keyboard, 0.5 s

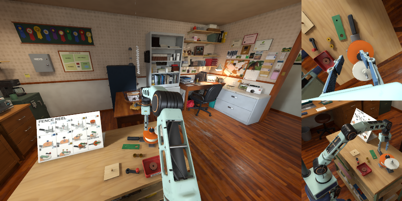R -34 493 661, 0 100 0, 2 0 100, 62. Camera 682, 0 39 92, 100 0 0

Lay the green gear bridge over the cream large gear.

> a92 f43 s28
